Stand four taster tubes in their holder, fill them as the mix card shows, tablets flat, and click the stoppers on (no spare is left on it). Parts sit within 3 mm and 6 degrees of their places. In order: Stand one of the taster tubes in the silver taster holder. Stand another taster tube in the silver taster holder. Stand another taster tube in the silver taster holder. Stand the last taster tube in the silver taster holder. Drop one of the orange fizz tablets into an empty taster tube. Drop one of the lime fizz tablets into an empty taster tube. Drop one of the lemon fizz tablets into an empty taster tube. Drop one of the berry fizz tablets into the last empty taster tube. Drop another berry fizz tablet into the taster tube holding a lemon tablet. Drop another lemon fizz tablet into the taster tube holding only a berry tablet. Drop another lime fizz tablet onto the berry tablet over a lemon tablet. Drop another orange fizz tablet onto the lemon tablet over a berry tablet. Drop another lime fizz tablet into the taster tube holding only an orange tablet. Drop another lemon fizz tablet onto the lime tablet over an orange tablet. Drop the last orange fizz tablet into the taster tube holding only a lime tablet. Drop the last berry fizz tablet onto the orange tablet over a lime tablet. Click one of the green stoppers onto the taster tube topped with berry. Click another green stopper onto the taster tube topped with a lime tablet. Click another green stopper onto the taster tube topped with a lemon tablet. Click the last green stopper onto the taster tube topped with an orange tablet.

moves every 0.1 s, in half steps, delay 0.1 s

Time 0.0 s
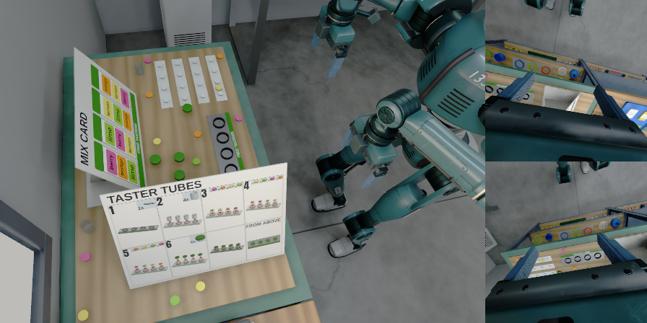C560 R568659426500600500526500403110e574637493 L583672352500600500526500403110e629614291

hold
B501499503
B505498511
B510496523
B516494536
B521493547
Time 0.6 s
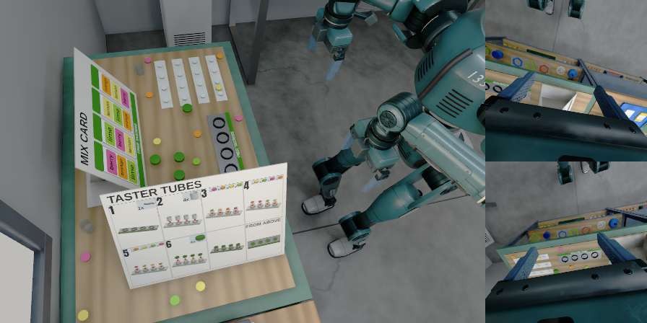C560 R563659420500600500532500405110e565637488 L583672347500600500532500405110e632614290

B525491556
B528490563
B531489570
B533489576
B535489579
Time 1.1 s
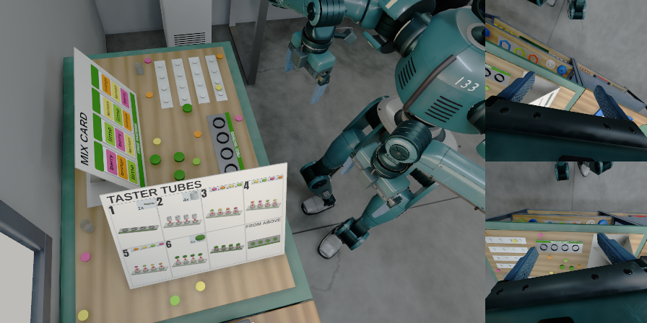C560 R547659395500600500553500415110e533637461 L584672328500600500553500415110e645614284

B535489581
B535489580
B534488578
B532489573
B530490568
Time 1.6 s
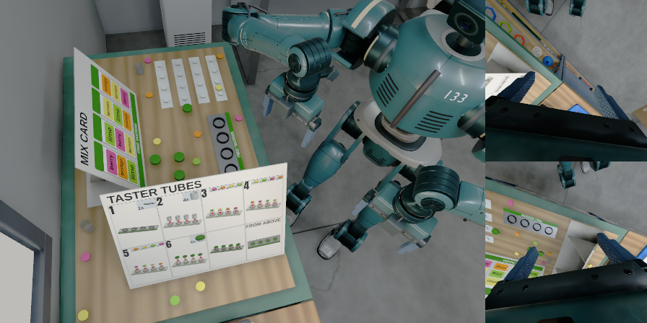C560 R537659360500600500575500434110e505637419 L591672306500600500575500434110e663614282

B527491561
B523492552
B518493541
B513495530
B508497519
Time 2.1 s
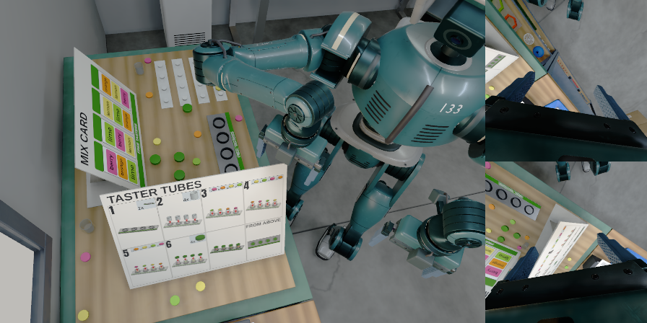C560 R536659337500600500586500448110e494637390 L599672294500600500586500448110e673614282

hold
hold
hold
hold
hold
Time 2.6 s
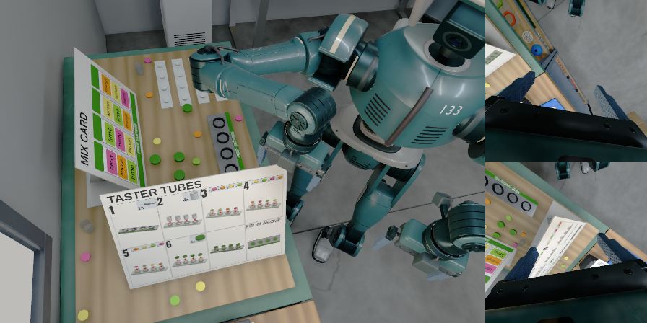C560 R536659336500600500586500449110e493637387 L600672293500600500586500450110e674614283

R500516482497508503460e502496496
R499532466493516504460e503492494
R496540450490524507460e503480494
R489534446491530508460e506470489
R478518452494534505468e508460490
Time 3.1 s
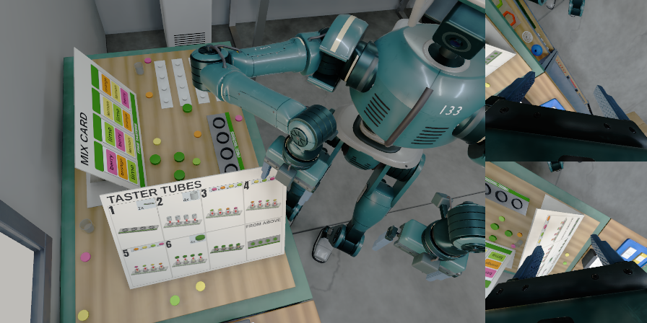C560 R535666326495600495577501436078e494633386 L599672293500600500586500450110e674614283

R469502463497538503500e504458502
R460486477499538499500e503468506
R455476489500538497500
R450470502502540496500e496482520
R448468511503540495500e497472527
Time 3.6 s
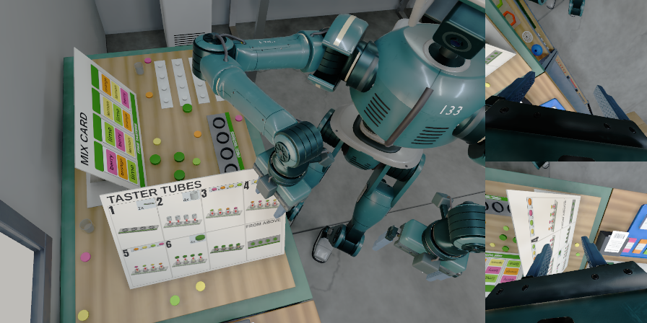C560 R525663321495600497550500413055e494626387 L599672293500600500586500450110e674614283

R447468516503538492500e496476531
R447470518503538492500
R445474523502538493500
R445478525502538493500
R443480527500538492500
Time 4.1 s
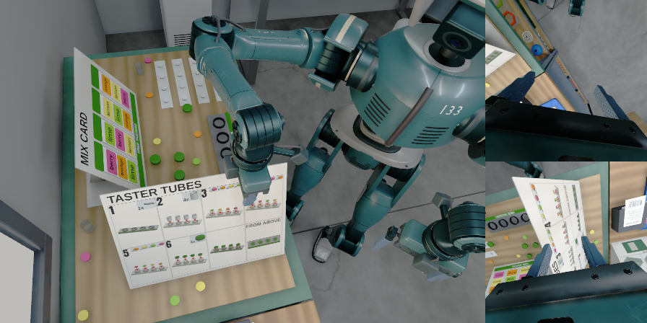C560 R511655326501600500517500401055e493622395 L599672293500600500586500450110e674614283

R443484527500538492500
R443490527500538492500
R443494530500538492500
R445496531499538490500
R445498528498538491500
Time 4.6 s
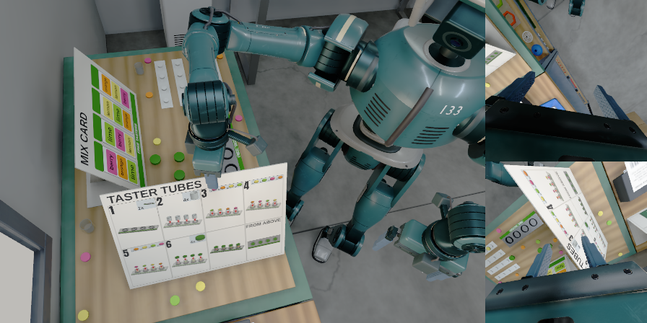C560 R496652333510599498482500402055e491624404 L599672293500600500586500450110e674614283

R446500527498538491500
R448502526498538491500
R449506527496538490500
R449510527495538491500
R448512526493538493500e500506535
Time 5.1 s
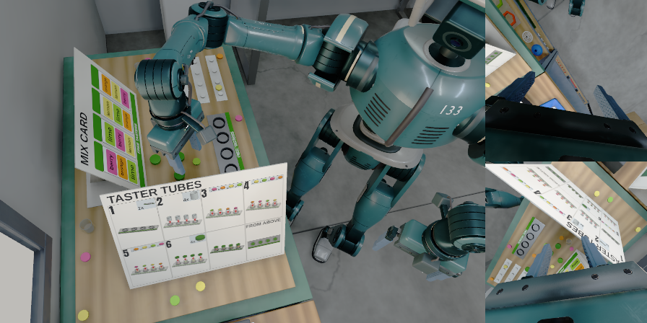C560 R482653340517598490449500414055e490627413 L599672293500600500586500450110e674614283

R451514523493538493500
R451518520493538493500
R451522517493538493500
R454526515492538494500
R458530511492536494500
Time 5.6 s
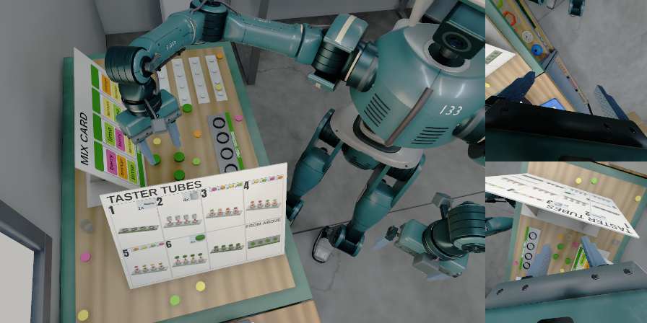C560 R469659345518596478423500437055e490630421 L599672293500600500586500450110e674614283

R457534506490536492500
R457536501489538494500
R456540493489538497500
R457542488490538498500
R458542484489538497500
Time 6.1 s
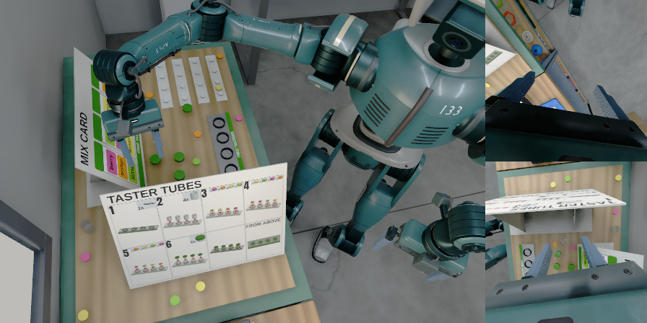C560 R457669344513592464406500467055e490634425 L599672293500600500586500450110e674614283

R460540479489538497500
R460538479489538499500
R466534480487538501500
R474526486484536501500
R479520492484536501500
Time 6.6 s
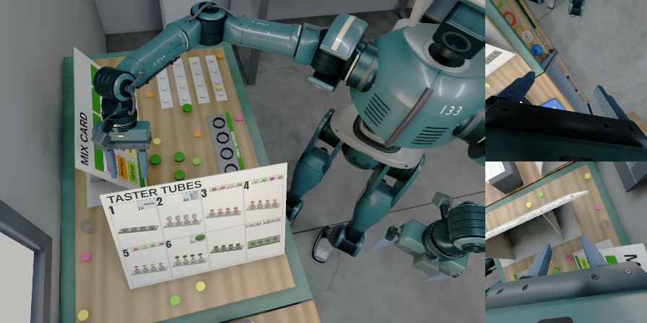C560 R448678339500587451400500500055e490638428 L599672293500600500586500450110e674614283

R483516496484536503500
R487516498484536503500
R489518497483534505500
R485520492483532505500
R481526488484532506500
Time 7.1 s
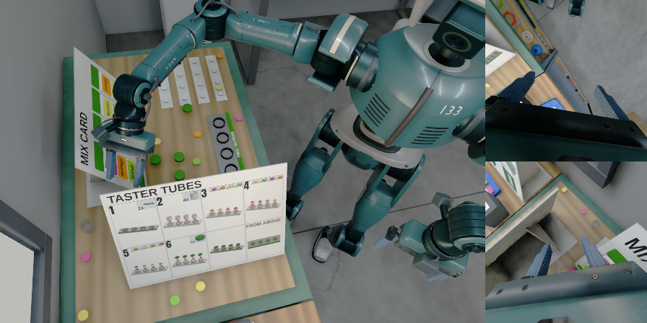C560 R444683337480579442405500532055e492640435 L599672293500600500586500450110e674614283

R478530482484530506500
R477534475485528508500
R475536472485526508500
R472538466487526509500
R468540467487526509500
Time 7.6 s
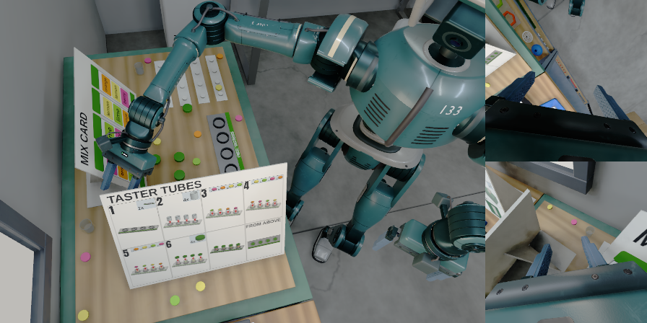C560 R438692331460569439417500555055e491642431 L599672293500600500586500450110e674614283

R468540464488524508500
R465538467490522509500
R466536468491520508500
R467534473493520507500
R467532473493520507500e497522449
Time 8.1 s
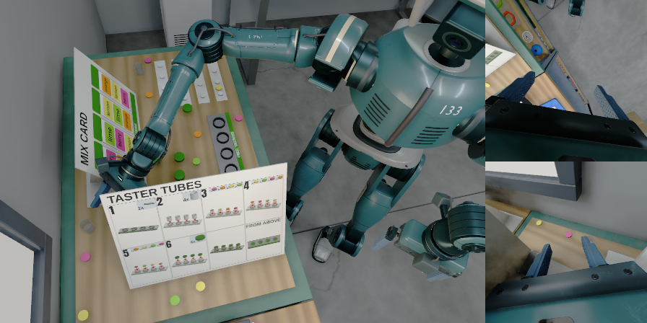C560 R429702322444560443429500570055e489648419 L599672293500600500586500450110e674614283

R466534474494520508500
R463534477495520507500
R461534481495522507500
R457532485497522505500
R455532492498522504500e512522438
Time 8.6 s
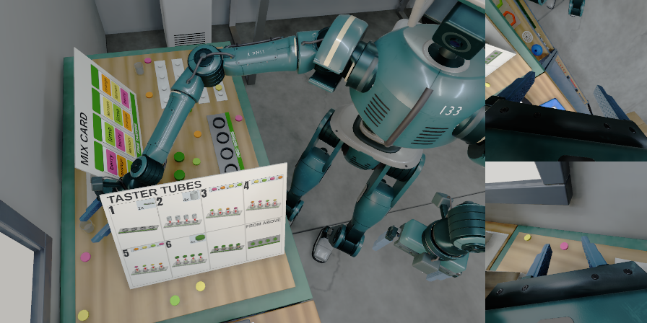C560 R419711316431554452443500582055e491656405 L599672293500600500586500450110e674614283

R453528502499522501500
R456526510500520500500
R462528518502518496500
R471524518502516496500
R484512512501510499500
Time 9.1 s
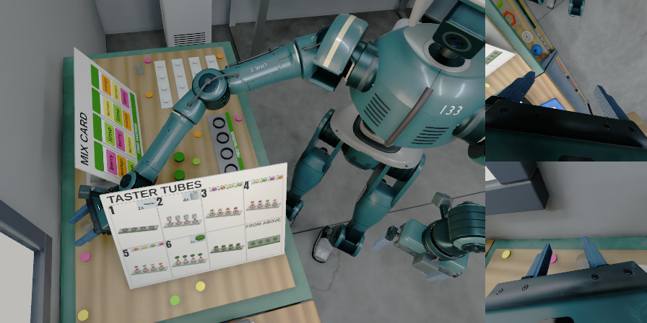C560 R409718318425555464458500591055e495660392 L599672293500600500586500450110e674614282

R496504504
hold
hold
R498508507503502495500
R498516515505504488500
R503526519507506483500
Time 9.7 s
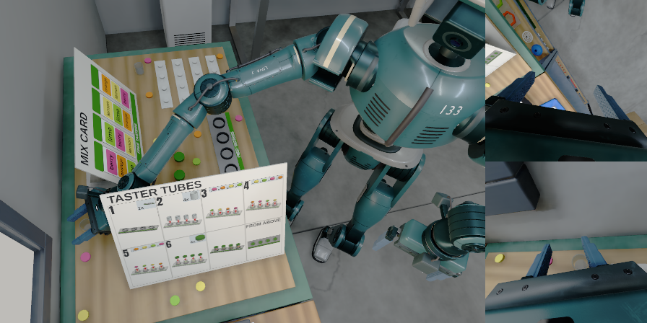C560 R408720320425558468460500592055e495661390 L599672293500600500586500450110e674614283

R510532520507508483500
R515538519505508485500
R515536519505508488500
R512526513505506490500
R505512506503504495468
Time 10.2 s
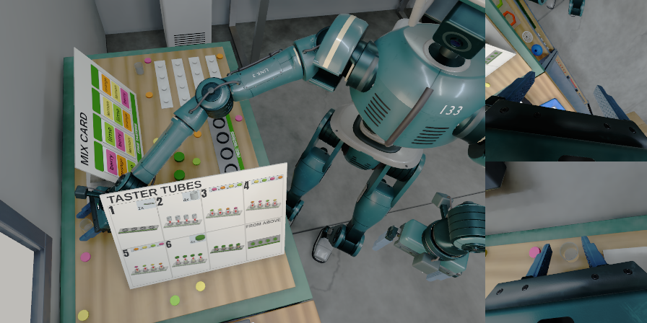C560 R411728325431569476466500594055e496663389 L599672293500600500586500450110e674614283

R501504501500500497500
R503502500500496500500
R501500501500496500500
R500500500
hold
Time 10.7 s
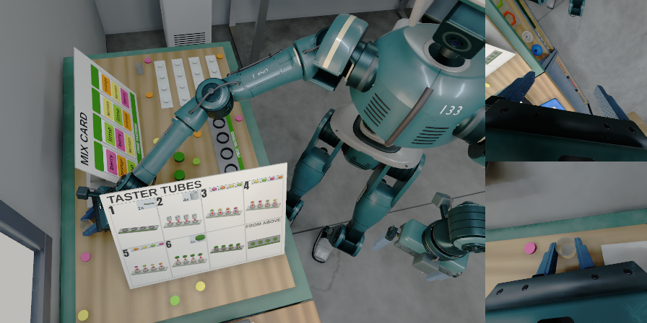C560 R411729325433570475465500594032e496663389 L599672293500600500586500450110e674614283

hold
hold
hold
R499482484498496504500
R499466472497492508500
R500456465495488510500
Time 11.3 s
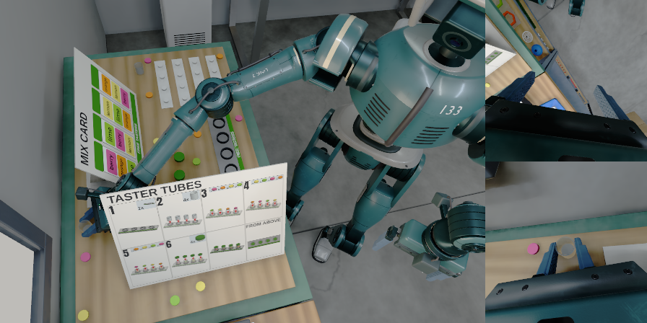C560 R411726322432568473463500593031e496661389 L599672293500600500586500450110e674614283

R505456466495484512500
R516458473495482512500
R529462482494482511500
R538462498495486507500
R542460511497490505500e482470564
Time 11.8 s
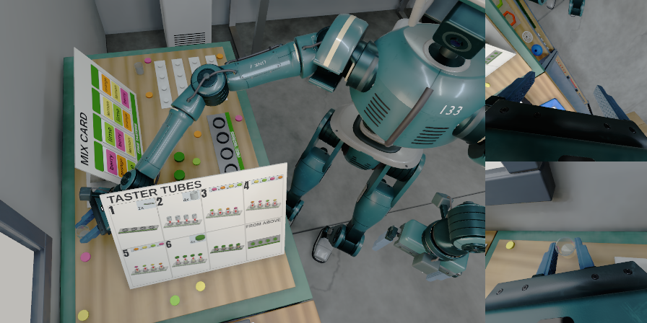C560 R417715317430560460450500587032e492657399 L599672293500600500586500450110e674614283

R537458520497492503500
R534458526500492500500
R532456530501490499500
R535458533501486499500
R538462533502480496500
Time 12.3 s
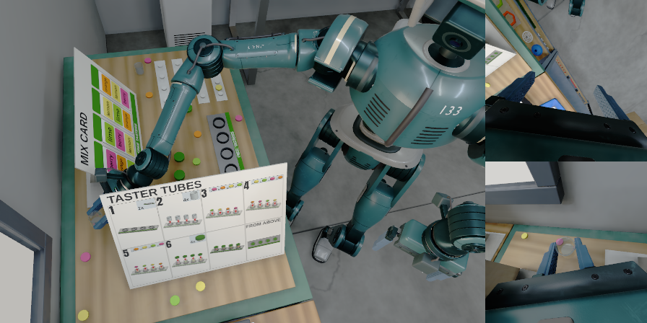C560 R426704324434559453442500582031e489649416 L599672293500600500586500450110e674614283

R541468530503474495500
R543482524506472492500
R543492515508470490500
R549500510510470491500
R553502514510470491500
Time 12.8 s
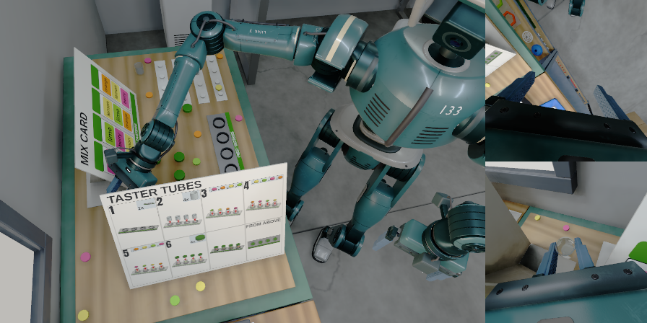C560 R438699329451565442424500565031e490644429 L599672293500600500586500450110e674614283

R561500529509472492500
R563494543506476495500
R555492550503484497500
R541492549500490500500
R522496531
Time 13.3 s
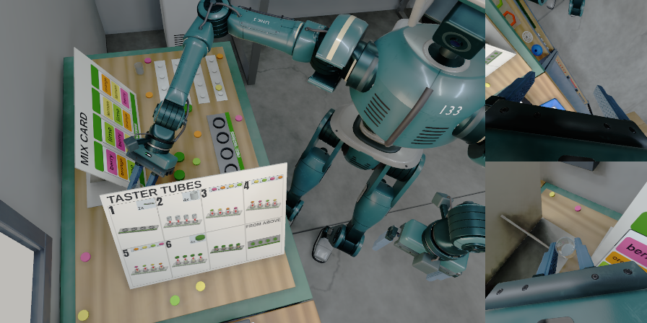C560 R452698340464570438413500550031e495642444 L600672293500600500586500450110e674614283

R508498512
hold
hold
hold
B497497499
B493493497
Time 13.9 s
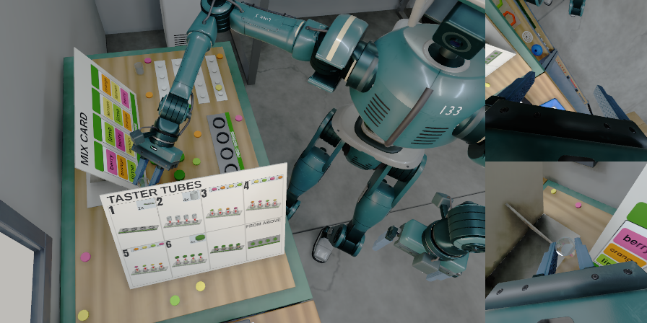C560 R453697342464570437413500549031e495641446 L599672293500600500586500450110e674614283

B488487495
B483482492
B479477491
B475473489
B472469488
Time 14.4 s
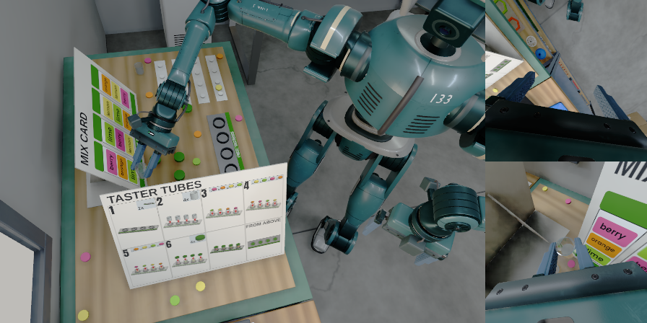C560 R448697357463570438414500551031e493641462 L594672305500600500585500447110e667614295

R500500500 B469467487
B467465486
B466464485
B466463485
B466463485
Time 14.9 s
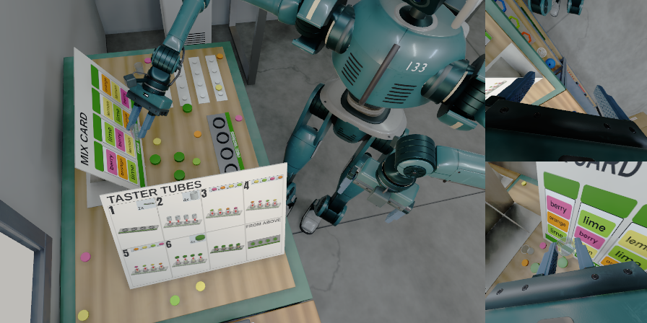C560 R440697390460569440417500556031e490641493 L582672331500600500582500443110e655614317

B467464486
B469466486
B471469487
B474473489
B478476491
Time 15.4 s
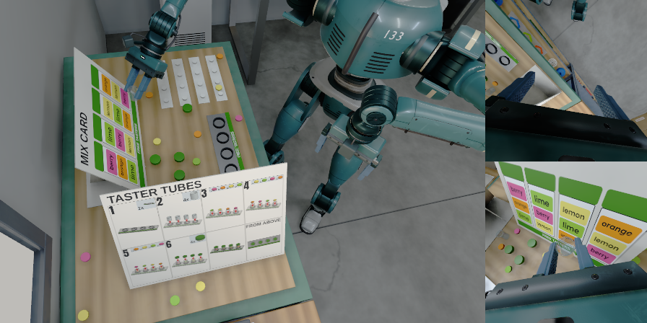C560 R433698423457569442420500560031e488641523 L572672357500600500579500439110e644614338

B482481492
B487486494
B492491497
hold
hold
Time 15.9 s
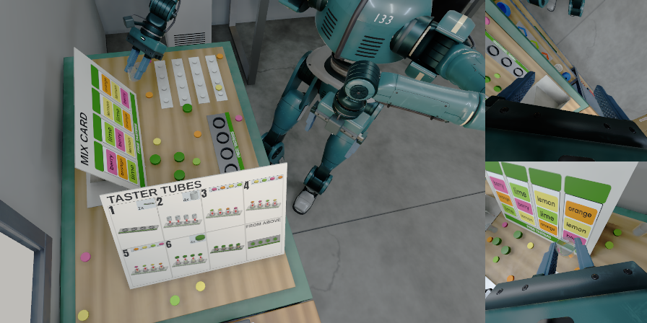C560 R430697438456569443421500562031e488641534 L568672368500600500578500437110e640614346

hold
hold
hold
R519504487500494500500
R543510470500488500500
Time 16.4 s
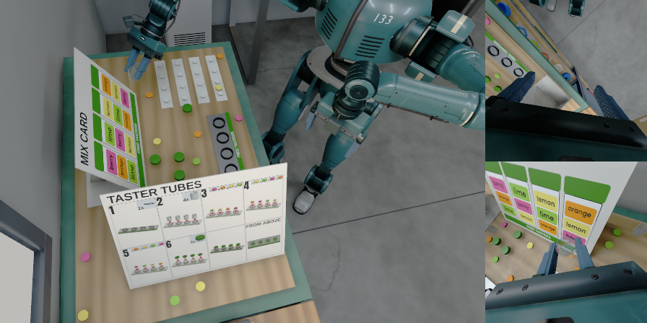C560 R431697437456569443421500561031e488641533 L568672368500600500578500437110e641614346

R569516454500480500500
R586520444500474500500
R595522438500472500500
R596524437500472500500
R596522437498470499500
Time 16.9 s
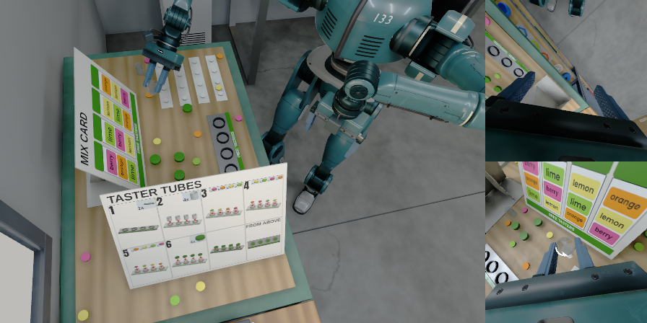C560 R451702424468569435410499544031e485643529 L568672368500600500578500437110e641614346

R595522438500470497500
R595522436500472500500e477510452
R595522436500472500500e476510447
R593520437500470500500e479516444
R595522438500470500500
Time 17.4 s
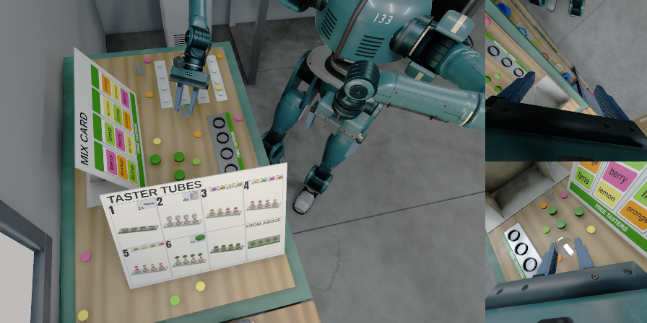C560 R477708408486569429402500519031e480647516 L568672368500600500578500437110e641614346

R595524438500472500500
R594526440500474500500
R590536442500474500500
R579544448500476500500e496534429
R555550465498482499500e499526448
